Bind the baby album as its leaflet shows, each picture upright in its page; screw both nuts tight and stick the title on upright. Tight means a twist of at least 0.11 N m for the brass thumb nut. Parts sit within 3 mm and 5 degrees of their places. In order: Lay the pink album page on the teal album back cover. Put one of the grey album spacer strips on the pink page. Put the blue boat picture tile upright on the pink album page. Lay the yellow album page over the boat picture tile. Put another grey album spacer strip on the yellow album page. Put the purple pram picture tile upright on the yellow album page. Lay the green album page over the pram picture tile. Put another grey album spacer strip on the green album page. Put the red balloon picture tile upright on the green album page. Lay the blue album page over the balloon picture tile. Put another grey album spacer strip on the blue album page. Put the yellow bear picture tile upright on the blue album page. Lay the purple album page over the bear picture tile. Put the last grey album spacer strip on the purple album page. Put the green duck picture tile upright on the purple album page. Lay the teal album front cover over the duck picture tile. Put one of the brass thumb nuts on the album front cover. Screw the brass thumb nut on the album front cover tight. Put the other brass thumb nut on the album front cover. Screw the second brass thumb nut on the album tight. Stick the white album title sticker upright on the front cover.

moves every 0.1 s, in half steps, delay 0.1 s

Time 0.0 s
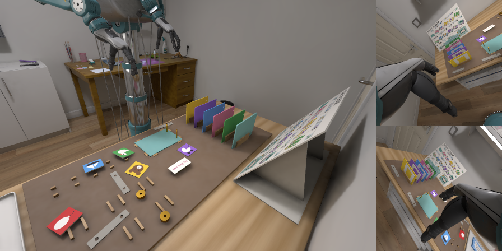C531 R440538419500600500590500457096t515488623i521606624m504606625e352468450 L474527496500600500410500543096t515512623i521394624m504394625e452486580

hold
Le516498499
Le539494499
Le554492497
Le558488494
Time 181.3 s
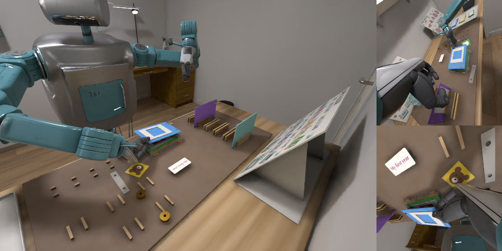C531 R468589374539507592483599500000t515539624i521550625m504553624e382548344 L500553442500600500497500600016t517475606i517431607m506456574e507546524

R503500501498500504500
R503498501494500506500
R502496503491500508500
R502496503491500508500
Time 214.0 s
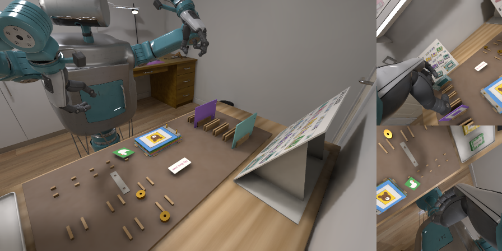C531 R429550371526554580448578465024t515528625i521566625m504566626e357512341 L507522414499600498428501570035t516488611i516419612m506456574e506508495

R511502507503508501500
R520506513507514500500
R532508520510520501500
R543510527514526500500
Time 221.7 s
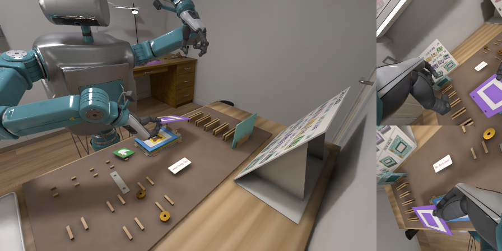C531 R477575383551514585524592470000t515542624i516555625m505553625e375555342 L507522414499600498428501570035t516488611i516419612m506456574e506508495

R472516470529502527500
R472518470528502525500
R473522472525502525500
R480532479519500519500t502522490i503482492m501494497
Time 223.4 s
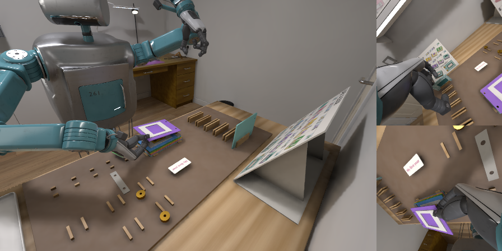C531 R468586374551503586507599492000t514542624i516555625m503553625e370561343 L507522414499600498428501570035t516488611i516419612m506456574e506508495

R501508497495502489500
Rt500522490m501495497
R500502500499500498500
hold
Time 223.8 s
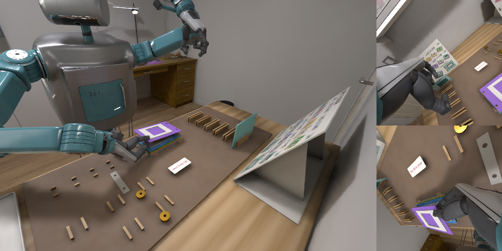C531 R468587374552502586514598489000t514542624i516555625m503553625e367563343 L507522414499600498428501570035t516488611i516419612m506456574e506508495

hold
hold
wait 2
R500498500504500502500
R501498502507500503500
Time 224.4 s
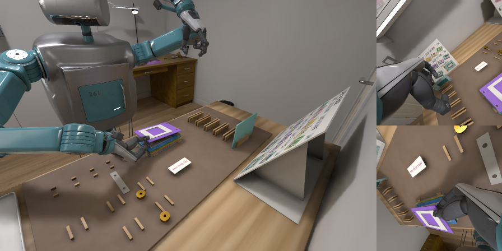C531 R468587374552502586514598489000t513542624i516555625m504554625e367563343 L507522414499600498428501570035t516488611i516419612m506456574e506508495

R501498502507500503500
R498500501505500504500
hold
R500500500501500502500
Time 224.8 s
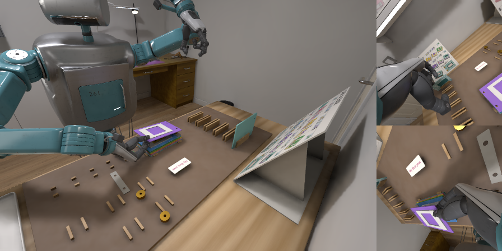C531 R468587374552500586512599493000t513542624i516555625m504554625e368563343 L507522414499600498428501570035t516488611i516419612m506456574e506508495

hold
hold
R501500502503500501500
R503502501505500504500t499522490m501493497
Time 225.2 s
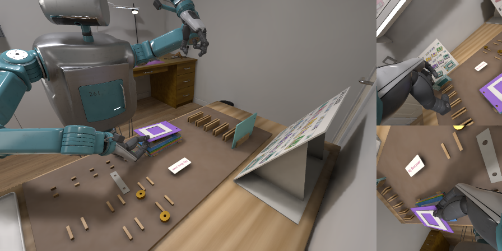C531 R468587374552499586511599494000t513542624i516555625m504554625e368563343 L507522414499600498428501570035t516488611i516419612m506456574e506508495

hold
R502500499499500503500
R501500502497500502500
R499500503497500502500
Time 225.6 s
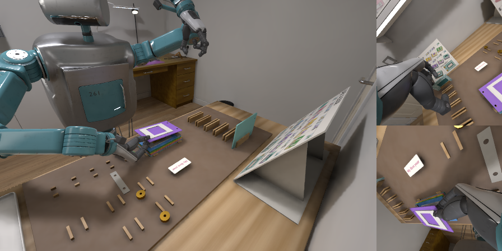C531 R469587374552500586508600495000t513542624i516555625m504554625e369563343 L507522414499600498428501570035t516488611i516419612m506456574e506508495

hold
R497500499498500501500
R499500498498500504500
R499498498
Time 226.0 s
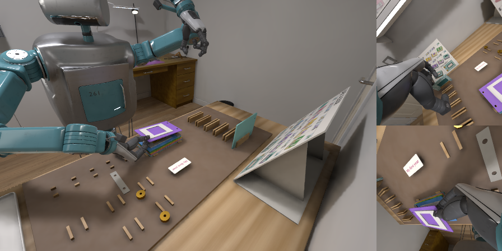C531 R468587374552502586507600493000t513542624i516554625m504554625e369562343 L507522414499600498428501570035t516488611i516419612m506456574e506508495

R501498497498500501500
R503500498497500502500
R503500501496500505500
R502498503494500506500
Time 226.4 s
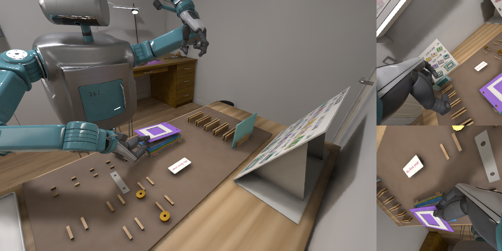C531 R469587374552505586505600492000t513542624i516554625m504554625e370561343 L507522414499600498428501570035t516488611i516419612m506456574e506508495

R500498504494500506500
R501496502496500505500
R501498502497500502500
hold
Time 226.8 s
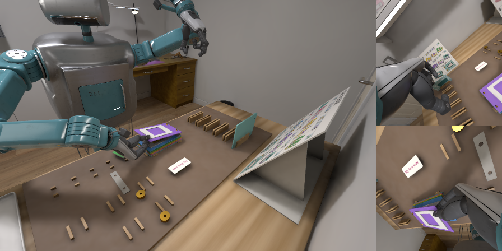C531 R469587374551510585501599488000t513542624i516554625m504554625e371559342 L507522414499600498428501570035t516488611i516419612m506456574e506508495

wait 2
Rt500520491
Rt500510496i502491496m500496498
Rt500500499i500501500m500501500
Rt500499500
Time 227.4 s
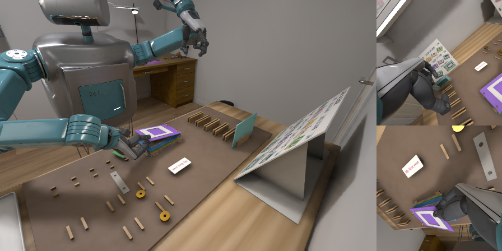C531 R469587374551510585501599487000t513542624i517554625m504554625e371559342 L507522414499600498428501570035t516488611i516419612m506456574e506508495

Rt500499500i499502500m500502500
Rt500499500i499502500m500502500
Rt500498500i499503500m500503500
Rt501493500i501504500m500505500
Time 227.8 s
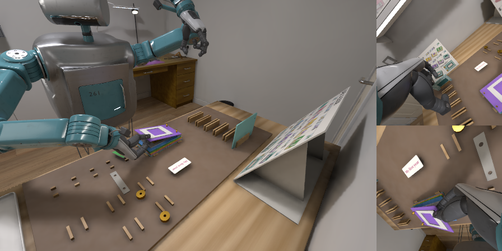C531 R469587375551510585501599487002t513539624i516557625m504557626e371559342 L507522414499600498428501570035t516488611i516419612m506456574e506508495

Rt502494500i502503500
Ri503501500m500502500
hold
R500502500498500504500i503500500
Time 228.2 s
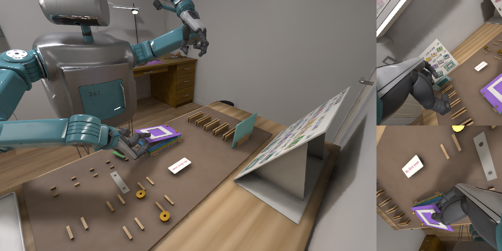C531 R469587375551510585501599487012t514534624i518560625m504561626e371559342 L507522414499600498428501570035t516488611i516419612m506456574e506508495

R500502500492500510500
R500502500485500517500
R498504501478500521500
R499504503477500524500
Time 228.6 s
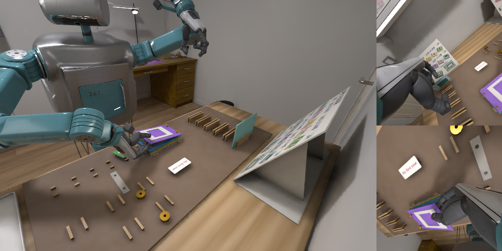C531 R469588374550519584495598482012t515533624i521561625m504560626e373556342 L507522414499600498428501570035t516488611i516419612m506456574e506508495

R499504503475500525500
R500504500477500524500
R497504499479500520500
R490502492485500514500
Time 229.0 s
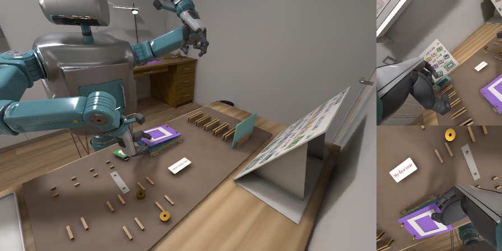C531 R469590375545541579478591465012t515533624i521561625m504560626e379549343 L507522414499600498428501570035t516488611i516419612m506456574e506508495

R480498484493500507500e494482494
R476478480498500504500
R479448482
R484436486
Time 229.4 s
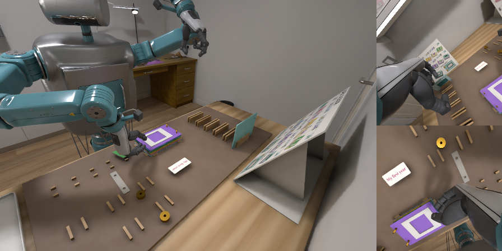C531 R464587371542550576472587459012t515533624i521561625m504560626e379545342 L507522414499600498428501570035t516488611i516419612m506456574e506508495

R488444489
R493464493
R498484497
hold
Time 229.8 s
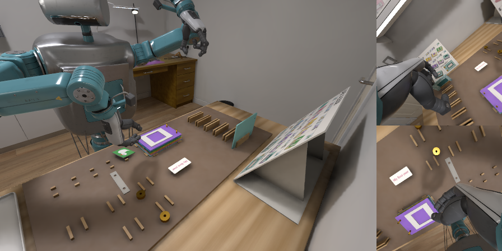C531 R462577369542550576472587459012t515533624i521561625m504560626e377540341 L507522414499600498428501570035t516488611i516419612m506456574e506508495

hold
B502501500
B511500500
B524500500
R502504496 B533499500
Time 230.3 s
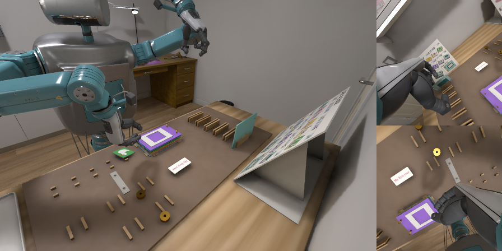C531 R463576368542550576472587458012t515533624i521561625m504560626e378540340 L508522413499600497428501570035t516488611i516419612m506456574e508508494

B531499500
B518500500
L494496506499500498500
L494496506
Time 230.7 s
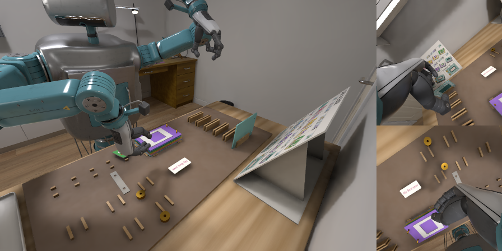C531 R473577359542550576472587459012t515533624i521561625m504560626e387540331 L517523403499600498428500570035t516488611i516419612m506456574e516508485

hold
hold
hold
hold
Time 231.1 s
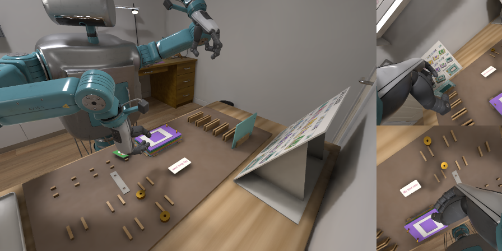C531 R472577359542550576472587459012t515533624i521561625m504560626e387540331 L516522404499600497428501570035t516488611i516419612m506456574e516508486

hold
hold
R492478503 L494504494500510500500t500496496i500504495
R480456506 L487512487500520500500t501491495i501509495
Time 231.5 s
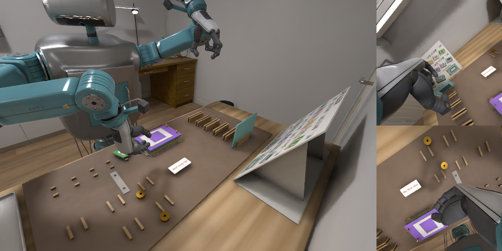C531 R472577360542550576472587459012t515533624i521561625m504560626e387540331 L516522404499600497428501570035t516488611i516419612m506456574e516508486

R458444512 L474522474500530500500t501489496i501511496
R436444519 L461532461500536500500t500499500i500501499
R421448521 L450540451500540500500t500494498i501506498m500500498
R415454523 L447546446500540500500t500499499i500503500m499500500
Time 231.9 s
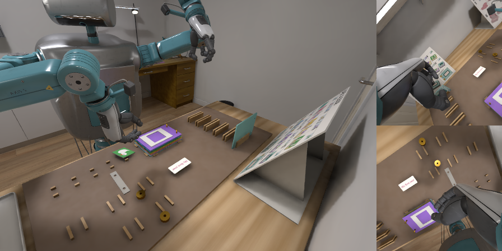C531 R463566362542550576472586458012t515533624i521561625m504560626e380536329 L511527399499600498444501583021t516479607i517428607m506456574e517511483

R412460522 L445552442499538498500
R411466523 L442554442499538498500t501499500i500501501m500500501e498520456
R410470526 L438556439500540500500t501498500i501503499e495520451
R413472524 L437556438500538500500t501492498i502508497m501500497
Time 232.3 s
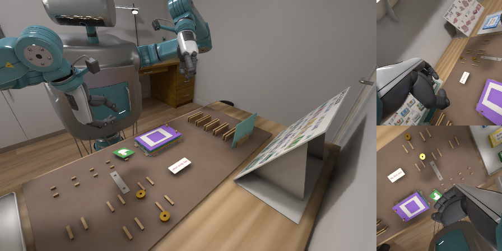C531 R445557366543550575472587458012t515533624i521561625m504560626e364533327 L499537387499600498470502595018t516477606i517431607m506457574e517516474

R429480519 L439560437500538500500t500499500i500501500m500500501
R450486515e457492506 L439560437500538500500i499497502m500500501
R474494507e474492504 L439562437500538500500i499495502
R492498503 L437564438500540500500
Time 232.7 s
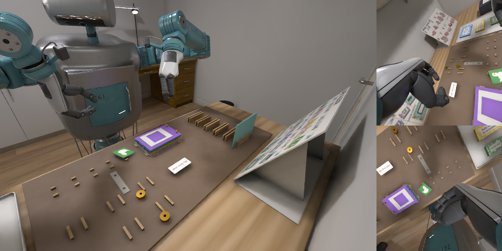C531 R430553371543550575472587458012t515533624i521561625m504560626e351531328 L486550373499600499499501600013t517474605i518434607m506457574e515522461

L439566437500540500500
R500500500 L439568437497538499500
L438568439497538499500
L441570440500538500500e452538435
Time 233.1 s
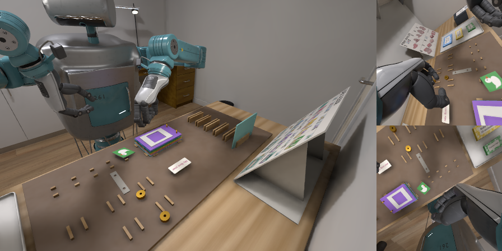C531 R429553371542550576472587459012t515533624i521561625m504560626e350531328 L474562361499600500524500597016t517475606i517431608m506457574e509531447

L442572442500538500500
L446574444499538498500
L451578453499538498500e436538443
L457578458497538499500e435530453
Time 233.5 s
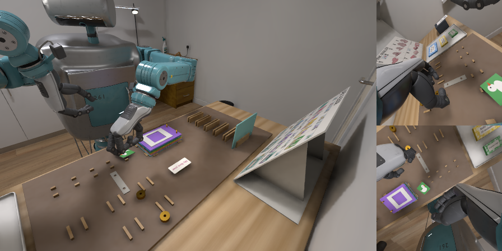C531 R428553371542550576472587459012t515533624i521561625m504560626e350531328 L460580346500600500554500584016t517475606i517431608m506457574e498540433

L472568470497532499500e444530464
L485552483499522498500e459528476
L494530494500512500500e479516489
hold
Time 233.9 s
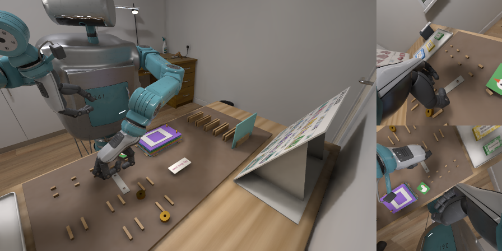C531 R428553371542550576472587459012t515533624i521561625m504560626e350531328 L454594340500600500572500569016t517475606i517431608m506457574e486546424

hold
hold
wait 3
L499500498
hold
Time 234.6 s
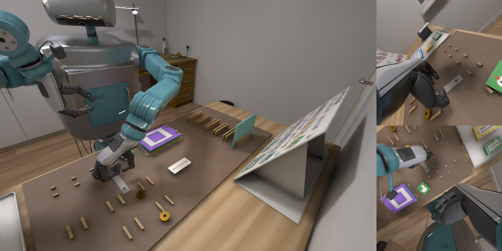C531 R428553371542550576472587459012t515533624i521561625m504560626e350531328 L454595340500600500573500568016t517475606i517431608m506457574e485547424

hold
hold
L500516500
L501530502
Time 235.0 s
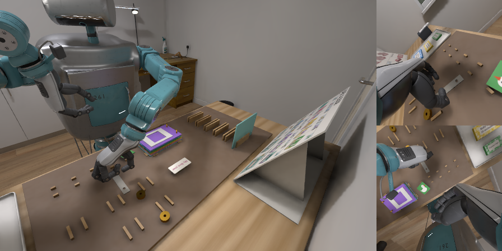C531 R428553371542550576472587459012t515533624i521561625m504560626e350531328 L454595339500600500573500568016t517475606i517431608m506457574e485547424

L501534502
L501530502
L498524501
L498518501
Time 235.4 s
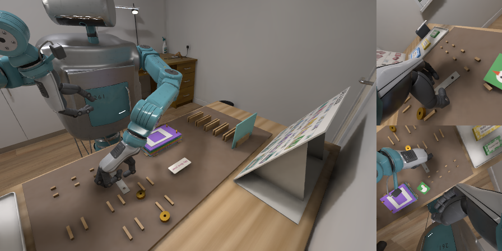C531 R428553371542550576472587459012t515533624i521561625m504560626e350531328 L454602340500600500573500568016t517475606i517431608m506457574e484551424

L500510500
hold
hold
Lt501496500i500505500
hold
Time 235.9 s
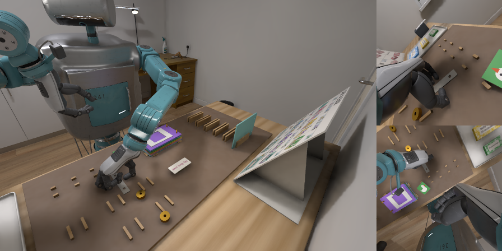C531 R428553371542550576472587459012t515533624i521561625m504560626e350531328 L453604340500600500573500568016t517475606i517431607m506457574e483552424

hold
Lt500497500i500504500
Li501504501
Li501504501
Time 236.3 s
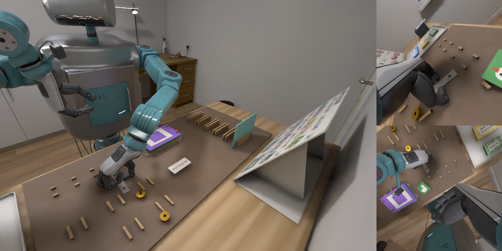C531 R428553371542550576472587459012t515533624i521561625m504560626e350531328 L454604340500600500573500568010t518471606i518436607m506457574e484552424

Lt500498500i500504500
Lt500497500i500505500
Lt500501500i500501500
R499500498 Lt501498499i501502499m500500499
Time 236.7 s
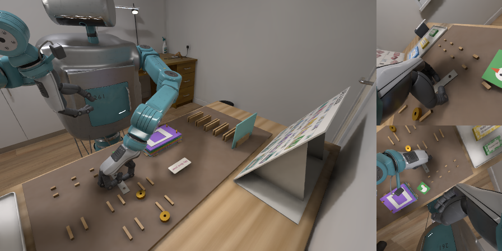C531 R428553371542550576472587459012t515533624i521561625m504560626e350531328 L453604340500600500573500568007t517470606i518440608m506457574e484552424

Lt501496498i501504498m500500497
R500500500 Lt501494497i501505497
Lm500500497
Lm500500497
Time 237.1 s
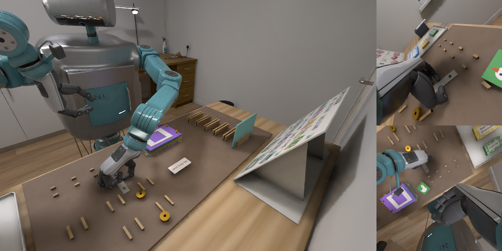C531 R428552371542550576472587459012t515533624i521561625m504560626e349531328 L454604340500600500573500568006t518469606i519439608m506456572e484552424

Lt500496498m500500497
hold
L499498498m500500497
L499492498
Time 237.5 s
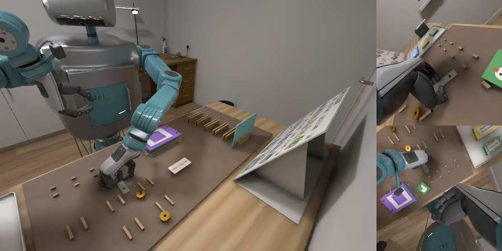C531 R428553371542550576472587459012t515533624i521561625m504560626e350531328 L454604340500600500573500568006t518469606i518439608m506456569e484552424

L500486500
L500482500m500500497
L500478500
L500472500
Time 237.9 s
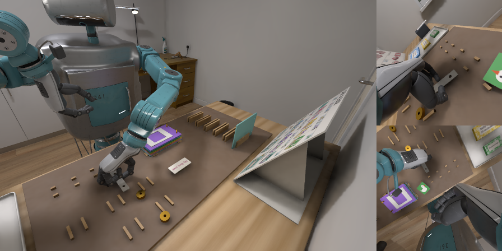C531 R428553371542550576472587459012t515533624i521561625m504560626e350531328 L454601340500600500573500568006t518469607i518439608m506456565e484551424

L500476500m500499498
hold
hold
hold
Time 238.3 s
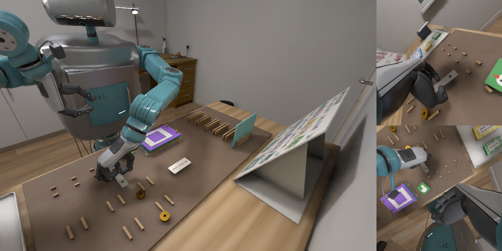C531 R428553371542550576472587459012t515533624i521561625m504560626e350531328 L454597340500600500573500568006t518469607i518439608m506455563e485549424

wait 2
L512486523
L525474548502500499500e562486539
L543472572503498501500e582484559
L549478590e588490577
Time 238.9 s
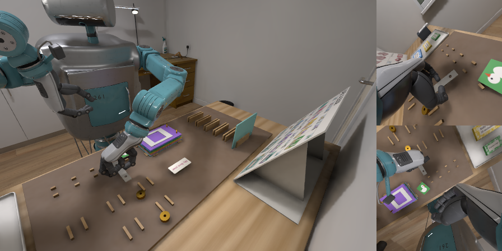C531 R428553371542550576472587459012t515533624i521561625m504560626e349531328 L456595344500600500573500568006t518469607i518439608m506455563e491547428

L554482598503498501500e585494586
L554484601e573496591
L554488601504498502500e563496593
L555490600
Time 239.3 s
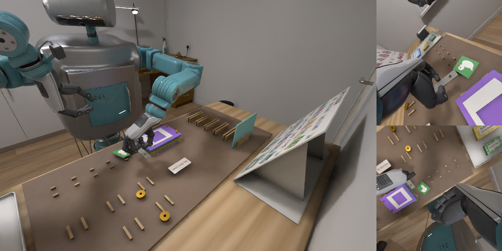C531 R428553371542550576472587459012t515533624i521561625m504560626e349531328 L467590364500600501572499569006t518469607i518439608m506455563e509546446

L557494601506498501500
L555496603
L554498601
L553502596504498502500e522496599
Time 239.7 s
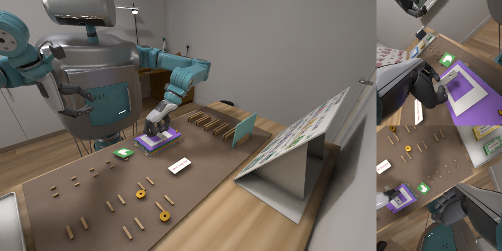C531 R428553371542550576472587459012t515533624i521561625m504560626e349531328 L478588386499600503571499570006t518469607i518439608m506455563e519546468

L544510578
L531514556
L516512530504500500500
L506504510
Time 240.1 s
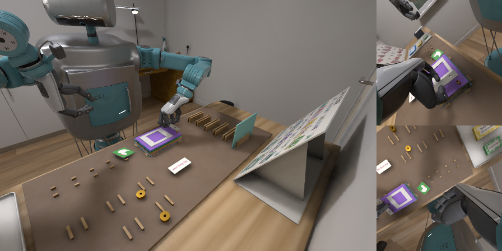C531 R428553371542550576472587459012t515533624i521561625m504560626e349531328 L487590403498600503570499571006t518469607i518439608m506455563e521546486

L501502502
hold
hold
hold
L501506502501500502500
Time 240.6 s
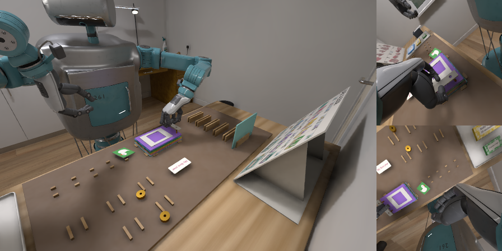C531 R428553371542550576472587459012t515533624i521561625m504560626e350531328 L487591404499600505570497571006t518469607i518439608m506455563e521546486

L499510503502500503500
L501510502502500503500
L503506501
L501504502
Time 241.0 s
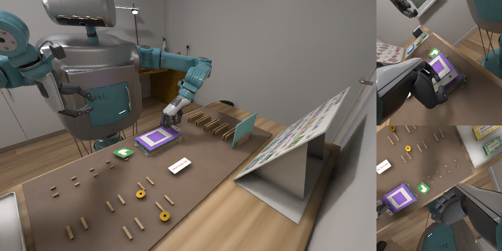C531 R428553371542550576472587459012t515533624i521561625m504560626e350531328 L488592405497600506570498571006t518469607i518439608m506455563e521547486

L499502503
L498502501
L497502499
hold
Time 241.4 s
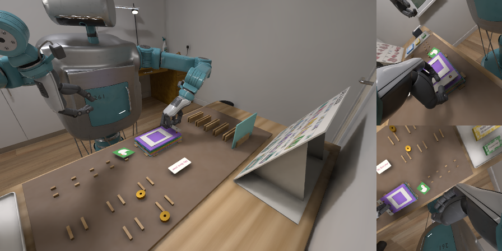C531 R428553371542550576472587459012t515533624i521561625m504560626e350531328 L487593405497600506570498571006t518469607i518439608m506455563e521547487

L499502498t499495497i500506498
L501502497
hold
hold
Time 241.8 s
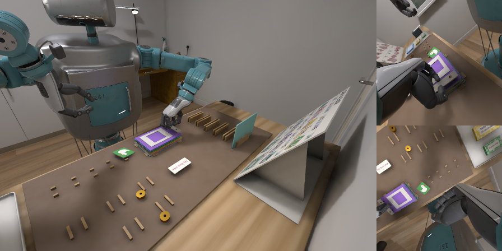C531 R428553371542550576472587459012t515533624i521561625m504560626e350531328 L487593405497600506570498571006t517468607i518439608m506455563e521547486

L501502502
hold
hold
hold
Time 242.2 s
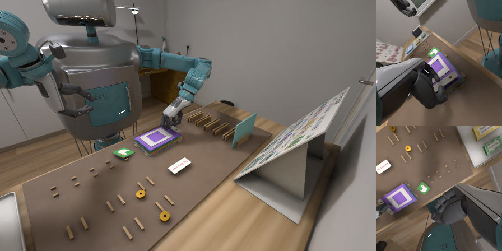C531 R428553371542550576472587459012t515533624i521561625m504560626e350531328 L487594405497600506570498571006t517468607i518439609m506455563e521548487

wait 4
L500504500498498504500
L500510500498496508500
L501514502496496509500
L501512502498498508500
